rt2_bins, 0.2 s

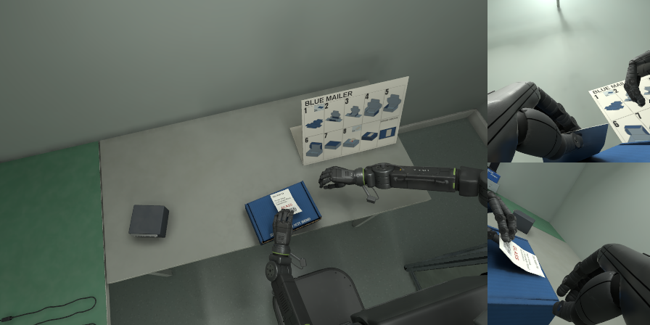R 490 -47 933, 8 50 -86, 49 73 47, 5, tips 13 30 105, 18 48 105, 4 48 105, -11 49 103, -23 51 92. L 433 100 914, 73 -55 -40, -50 -3 -87, 0, tips 13 -35 104, 18 -44 106, 4 -45 105, -10 -49 102, -23 -45 91. Base. Camera 232 302 1947, 39 -9 -92, -29 -96 -3

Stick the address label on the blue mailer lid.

0 128 140 127 124 130 129 237 128 128 128 128 128 128 128 128 128 128 128 128 128 128 128 124 127 120 128 128 127 255 128 128 128 128 128 128 128 128 128 128 128 128 128 128 128 128 128 128
